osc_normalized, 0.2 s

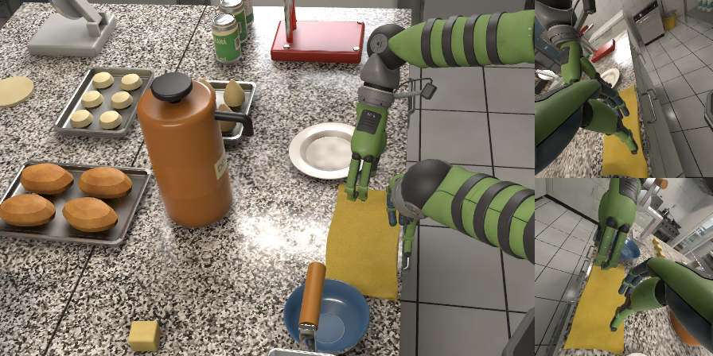R 685 42 90, 5 -1 -100, 29 96 0, 49, tips 15 9 146, 23 73 144, 6 73 144. L 615 162 90, 5 0 -100, -26 97 -1, 50, tips 15 -8 146, 23 -73 144, 6 -73 144. Camera 650 882 941, 18 -69 -70, -98 -17 -8

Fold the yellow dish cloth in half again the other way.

[0.051, 0.024, -0.005, -0.038, 0.042, 0.201, 0.17, 0.000, 0.000, 0.000, 0.000, 0.000, 0.000, 0.000, 0.000, 0.000, 0.055, -0.026, -0.001, 0.047, 0.040, -0.198, 0.16, 0.000, 0.000, 0.000, 0.000, 0.000, 0.000, 0.000, 0.000, 0.000]
